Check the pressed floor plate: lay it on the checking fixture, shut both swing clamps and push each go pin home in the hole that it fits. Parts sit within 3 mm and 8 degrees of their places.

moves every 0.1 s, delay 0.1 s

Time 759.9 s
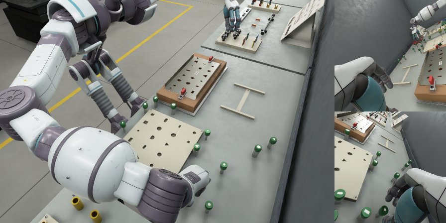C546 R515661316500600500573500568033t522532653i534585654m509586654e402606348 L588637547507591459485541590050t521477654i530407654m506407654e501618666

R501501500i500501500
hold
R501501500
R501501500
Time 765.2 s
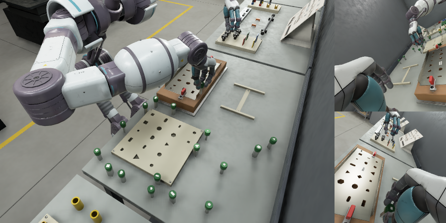C546 R536646434501600501571499571013t522539653i534573655m508573654e423593351 L588637547507591460485541590050t521477654i530407654m506407654e501617666

R509507555501499500500e540497512
R509508550e538498513
R508509541e531501511
R506508532501500499500e525503510
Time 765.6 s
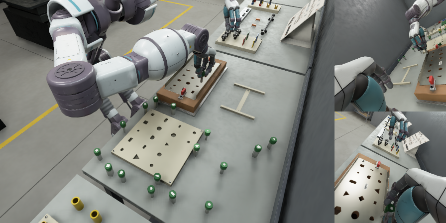C546 R540649458501600501570499571013t522539653i534573655m508573654e441592356 L588637547507591460485541590050t521477654i530407654m506407654e502617666

R503509522e516502507
R501508514e510504504
R501506508e505502502
R499509504
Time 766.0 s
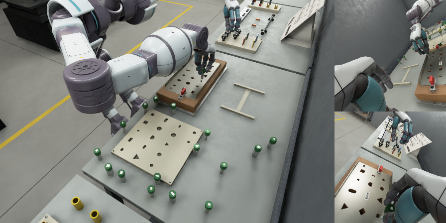C546 R542653466501600502570498571013t522539653i534573655m508573654e449592360 L588637547507591460485541590050t521477654i530407654m506407654e502617666

R501503501
hold
hold
hold
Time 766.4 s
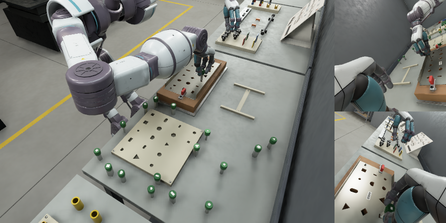C546 R542654467501600502570498571013t522539653i534573655m508573654e450593360 L588637547507591459485541590050t521477654i530407654m506407654e501617666

hold
R500502501500497500500
R500504502500495501500
R500504501
R500504500
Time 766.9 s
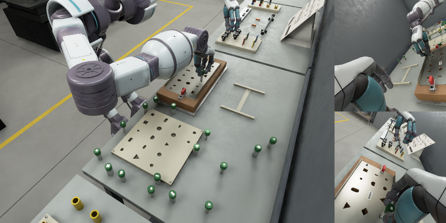C546 R542655468501600502567498574013t522539653i534573655m508573654e451594360 L588637547507591460485541590050t521477654i530407654m506407654e501617666

R500504500
R500504500
hold
hold
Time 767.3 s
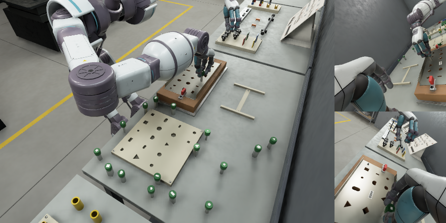C546 R542657468501600502567498574013t522539653i534573655m508573654e451595360 L588637547507591459485541590050t521477654i530407654m506407654e501617666

hold
R501504500
R502508500
R501510500
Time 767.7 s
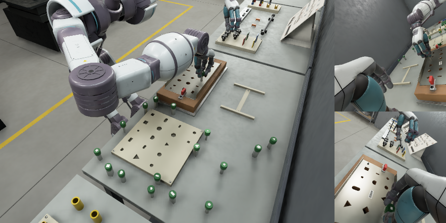C546 R542658468501600502567498574013t522539653i534573655m508573654e451596360 L588637547507591459485541590050t521477654i530407654m506407654e501617666

R500508500
R500505501
R501503501t501513496i499493497m500495498
Rt500504499i500497499m500498499
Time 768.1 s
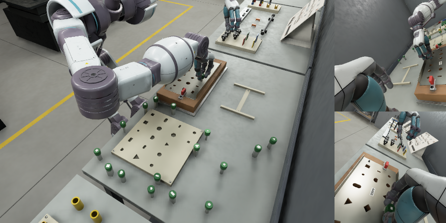C546 R542661468500600502567498574013t522539653i534573655m508573654e451598361 L588637547507591460485541590050t521477654i530407654m506407654e501617666

Rt500499500i500501500m500501500
hold
Ri499501500m500501500
R500500500t500499500i500501500m500501500
Rt500497500i500503500m500503500
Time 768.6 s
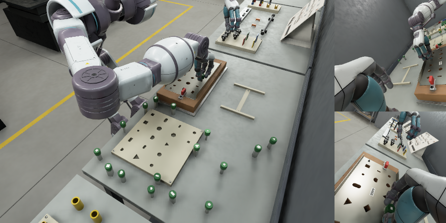C546 R542661468500600502567498574017t522537653i534575655m508574654e452598361 L588637547507591459485541590050t521477654i530407654m506407654e501617666

Rt500493500i500509500m500509500
Rt500491500i499511500m500512500
Rt500495500i500508500m501509500
Rt500499500i500503500m501504500
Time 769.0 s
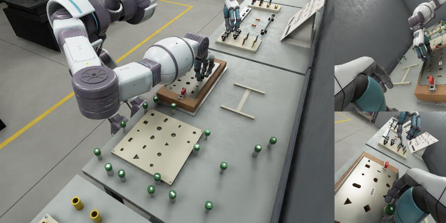C546 R542661468500600502567498574034t521530653i534584655m508584654e452598361 L588637547507591459485541590050t521477654i530407654m506407654e501617666

hold
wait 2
R500492500
R499483498499499500500e498487499
R499474492499498500500e495485498
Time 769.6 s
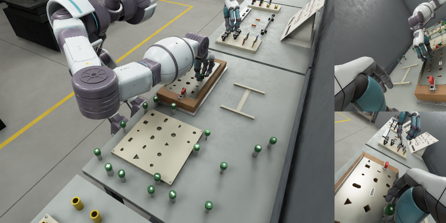C546 R542660468500600502567498574035t522530653i534586655m509586654e451598361 L588637547507591460485541590050t521477654i530407654m506407654e501617666

R498471484500497500500e488488495
R497480465500493500500e477498490
R495491446500488500500e466509485
R490500437500486501500e463516485
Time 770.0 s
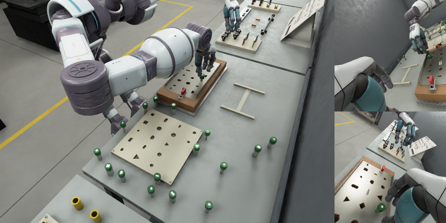C546 R542649460501600501562499578035t522530653i534586655m509586654e446593358 L588637547507591459485541590050t521477654i530407654m506407654e501618666

R487501435500487501500e465515488
R489501436500487501500e469512490
R491502436499486501500e476510493
R493502436499486501500e481509495
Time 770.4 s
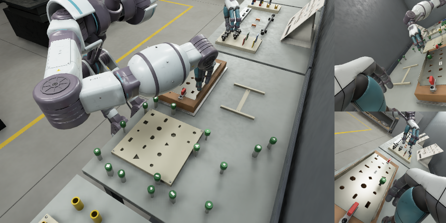C546 R537649432501600501545498589035t522530653i534586655m509586654e430600352 L588637547507591459485541590050t521477654i530407654m506407654e501618666

R494502436499487501500e486506497
R493504437499487501500e491505498
R493503439499487501500e495502499
R493503441498487502500e499501500
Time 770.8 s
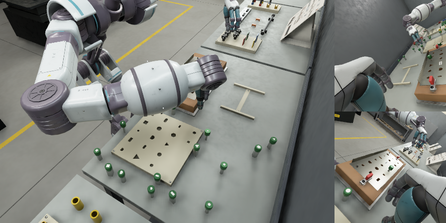C546 R534650405501600502526498596035t522530653i534586655m509586654e422603351 L588637547507591459485541590050t521477654i530407654m506407654e501618666

R493503441498487501500e504501501
R494508442498488501500e505501501
R494512444498489501500e508501501
R495517456498491501500
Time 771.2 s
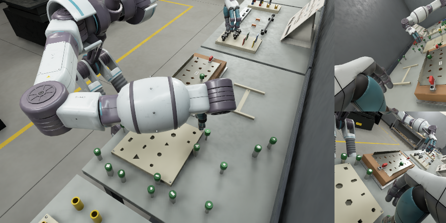C546 R530651380501600501508499600035t522530653i534586655m509586654e422604351 L588637547507591459485541590050t521477654i530407654m506407654e501617666

R497520470499493501500
R499519484
R500515494498499501500
R500509499
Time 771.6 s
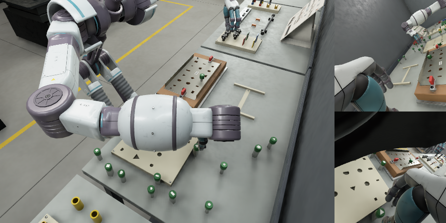C546 R529659365501600501497499600035t522530653i534586655m509586654e425607351 L588637547507591460485541590050t521477654i530407654m506407654e502618665

hold
hold
hold
R498504502
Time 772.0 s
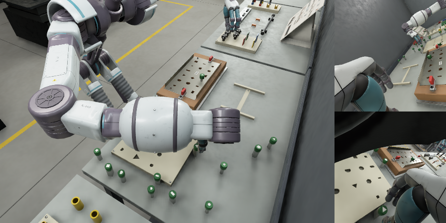C546 R529661365500600500497500600035t522530653i534586655m509586654e425608351 L588637547507591459485541590050t521477654i530407654m506407654e502618665

R497507503t500503500i500497500m500499500
R497511503t500507500i500494500m500495500
R498514502i500494500e499502500
R498514501t500505500i500494500m500495500
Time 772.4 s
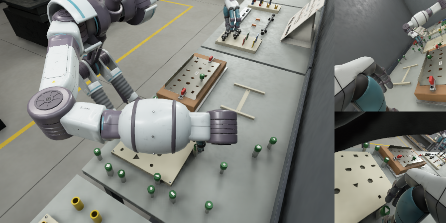C546 R528665366500600499497501600028t522534653i534582655m509583654e424609351 L588637547507591459485541590050t521477654i530407654m506407654e502618665

R500511500t500505500i500494500m500495500
R500508500t500504500i500494500m500495500
R500505500t500505500i500494500m500495500
R500503500t500500499i500499499m500495500
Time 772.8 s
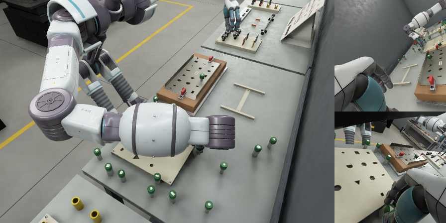C546 R527669366500600500497500600017t522539654i534576655m509577654e423610351 L588637547507591459485541590050t521477654i530407654m506407654e501618666

R500503500t500504499i499497499m500499500
Rt501511497i499494498m500497498
Rt501515496i499493498m499496497
Rt501516496i499492498m499494498
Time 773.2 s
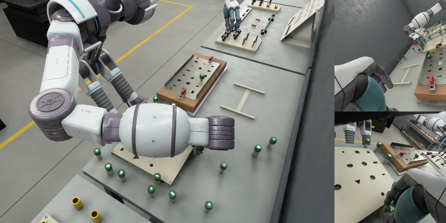C546 R527669366500600500497500600015t522540653i534574655m509576654e423611351 L588637547507591459485541590050t521477654i530407654m506407654e501618666

Rt501516495m499494497
R500500500i498492497
R500496500t502517495i498490497m500492497
R499489500
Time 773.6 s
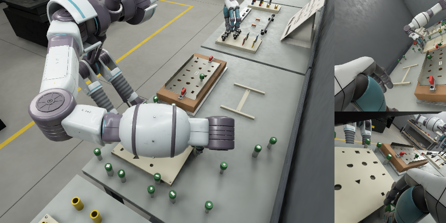C546 R527670366500600500497500600014t521541653i534574655m508576654e423611351 L588637547507591459485541590050t521477654i530407654m506407654e501618666

R500477503
R502468507
R504463519500499500500e504484500
R505463532e505482500
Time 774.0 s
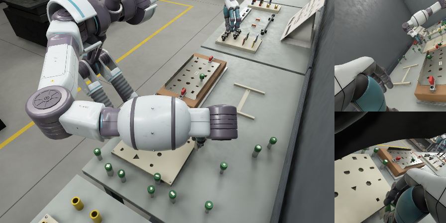C546 R528659368500600500497500600013t521541653i534574655m509576654e423608351 L588637547507591459485541590050t521477654i530407654m506407654e501618666

R507467544e507485501
R509474551501499500500e513492503
R512481555e515494504
R512488558e519496505
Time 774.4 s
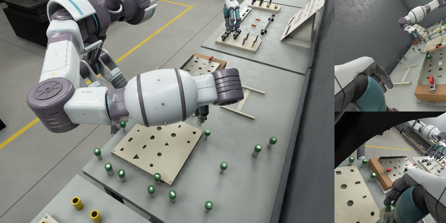C546 R531646388500600499495501600013t521541653i534574655m509576654e427602352 L588636547507591459485541590050t521477654i530407654m506407654e501618666

R512493561502499501500e521498506
R511494563e525498508
R510497564e526500509
R510499564501499499500e527500510
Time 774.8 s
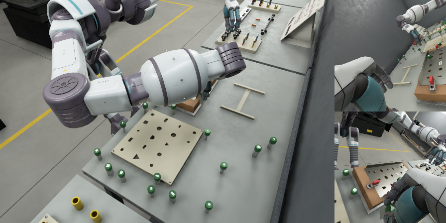C546 R536642415499600500494500600013t521541653i534573655m509576654e436600354 L588637547507591460485541590050t521477654i530407654m506407654e501618666

R511502564e530501512
R512501564e533500515
R512501565502499500500e535499517
R512501566e536499519
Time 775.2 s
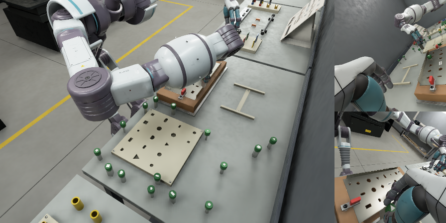C546 R541642443499600500493500600013t521541653i534573655m509576654e450599360 L588637547507591460485541590050t521477654i530407654m506407654e501617666

R512500565e539499523
R513499561501499499500e537498524
R512507551e530502521
R510515540e524507518
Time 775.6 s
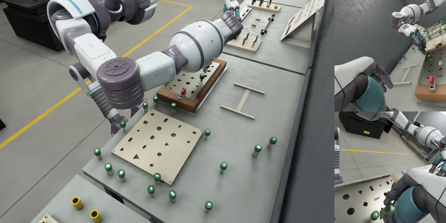C546 R546643470499600501492499600013t521541653i534573655m509576654e467598370 L588637547507591460485541590050t521477654i530407654m506407654e502618666

R507521523e513511510
R504522508e504513503
R502517501e500511500
R501513501t504517495e499508499
